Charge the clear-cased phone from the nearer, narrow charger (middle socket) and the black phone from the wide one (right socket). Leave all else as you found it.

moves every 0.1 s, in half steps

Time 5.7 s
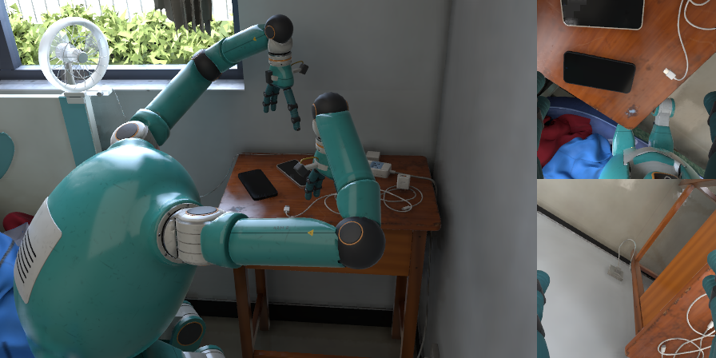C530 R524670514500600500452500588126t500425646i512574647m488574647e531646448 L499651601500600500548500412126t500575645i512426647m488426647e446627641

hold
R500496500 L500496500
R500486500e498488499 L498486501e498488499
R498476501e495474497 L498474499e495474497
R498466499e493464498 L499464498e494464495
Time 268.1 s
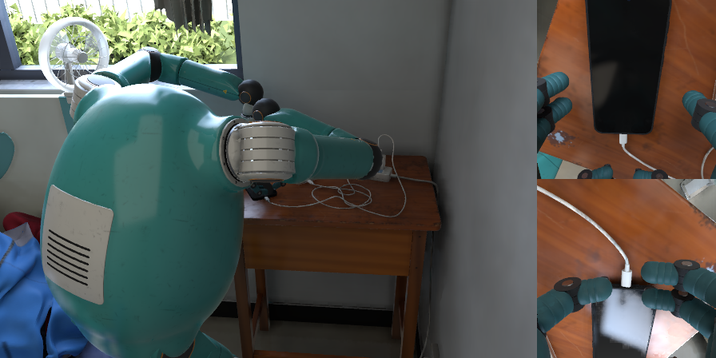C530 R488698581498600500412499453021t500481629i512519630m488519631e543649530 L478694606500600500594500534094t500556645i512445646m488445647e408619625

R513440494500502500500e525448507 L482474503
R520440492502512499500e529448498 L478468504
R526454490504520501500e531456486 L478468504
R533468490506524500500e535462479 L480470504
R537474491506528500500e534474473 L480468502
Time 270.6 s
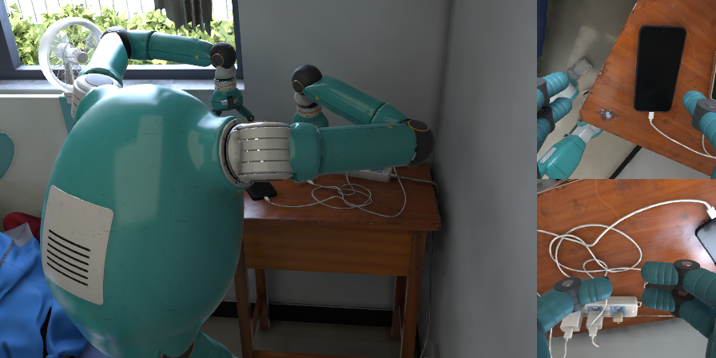C530 R518670573506598520405499533021t500481629i512519630m488519631e565630509 L462669608500600500594500534094t500556645i512445646m488445647e389604626

done
